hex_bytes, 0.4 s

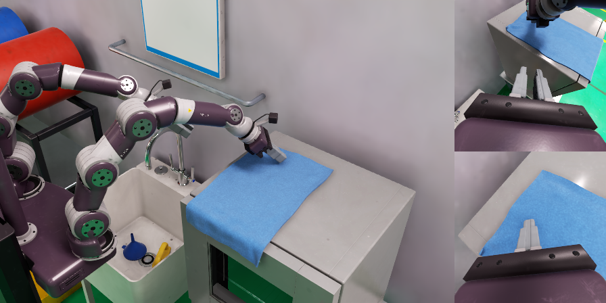R 156 859 1142, 70 71 6, 9 0 -100, 0. L -129 794 1195, 80 58 -17, -20 0 -98, 18. Camera 2308, 0 59 81, 100 1 0

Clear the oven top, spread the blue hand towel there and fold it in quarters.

7DC804832800800800FF1800800800800800800CEA
